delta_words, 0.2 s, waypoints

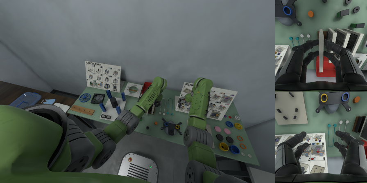R 385 672 380, 0 100 0, -96 0 27, 78, tips 18 -47 146, 18 47 147, -18 47 147, -18 -47 147. L 141 702 421, 0 100 0, -97 0 26, 6, tips 18 11 146, 18 -11 146, -18 -11 146, -18 12 146. Base. Head 16 52. Camera 881, 0 79 62, 100 0 0

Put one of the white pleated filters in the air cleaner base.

R right 0 open 1i500500500m500500500r500500500 L up 33 close 6t500478488i500531483m500531482r500470483 B500500500 E499500
